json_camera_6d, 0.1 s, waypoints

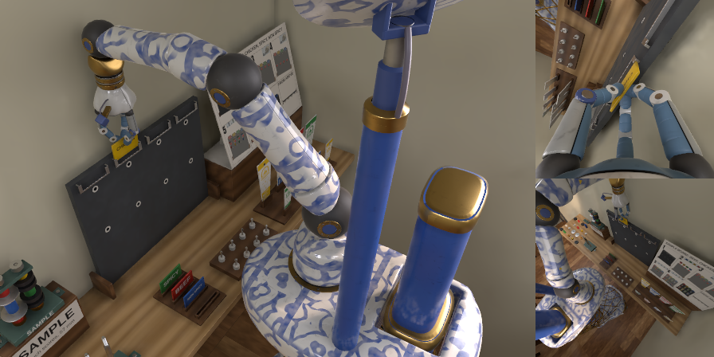R -338 -94 1163, -2 74 68, -84 -38 39, 0, tips 0 -10 146, 5 5 145, -6 5 144. Base. Camera 1088, 0 -76 -65
{"arm": {"position": [-0.338, -0.094, 1.163], "rotation": [-0.544, 0.560, -0.625, -0.839, -0.380, 0.389], "gripper": 0.000, "thumb": [0.000, -0.010, 0.146], "index": [0.005, 0.005, 0.145], "middle": [-0.006, 0.005, 0.144]}, "base": [0.000, 0.000, 0.000]}

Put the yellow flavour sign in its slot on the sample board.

{"arm": {"position": [-0.338, -0.089, 1.167], "rotation": [-0.544, 0.559, -0.626, -0.839, -0.387, 0.383], "gripper": 0.005, "thumb": [0.000, 0.006, 0.137], "index": [-0.012, -0.007, 0.132], "middle": [0.010, -0.006, 0.133]}, "base": [0.000, 0.000, 0.000]}
